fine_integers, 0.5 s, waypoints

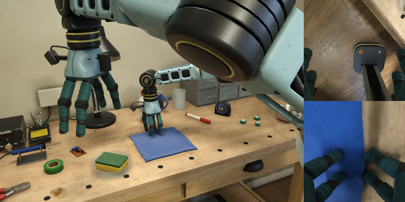R 619 -312 15, -4 4 -100, 68 -73 -5, 30, tips 19 -24 130, 19 23 130, -19 23 130, -19 -23 131. L 527 211 315, 0 0 -100, 0 -100 0, 112, tips 19 66 131, 19 -66 131, -19 -66 131, -19 66 131. Camera 225 620 524, 36 -86 -35, -93 -38 -3
61924,-31170,1540,-28796,-11307,381,3047,1857,-2360,13047,1857,2307,13020,-1857,2262,13043,-1857,-2295,13050,52684,21073,31516,-31406,0,25,11170,1857,6609,13105,1857,-6610,13103,-1857,-6610,13103,-1857,6612,13102

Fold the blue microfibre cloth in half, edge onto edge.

61412,-30632,1279,-28759,-11282,253,1869,1856,-1819,12993,1857,1662,12976,-1857,1576,12901,-1857,-1655,12926,52703,21014,31507,-31391,8,24,11170,1857,6609,13105,1857,-6610,13103,-1857,-6609,13103,-1857,6612,13102
